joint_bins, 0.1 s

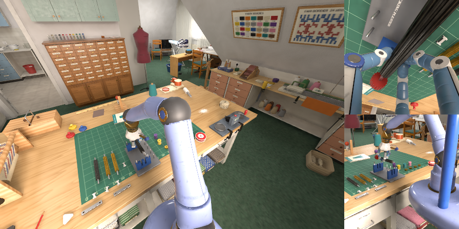R joints 21 34 32 97 -26 44 -72, 594 25 128, 21 1 -98, -7 100 0, 14, tips 0 -24 146, 8 7 143, -8 7 142. Torso joints 590. Camera 15 105 749, 68 -42 -60, -52 -85 0

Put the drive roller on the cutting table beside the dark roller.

127 128 128 127 128 128 129 0 128 128 128 128 128 128 128 128 128 128
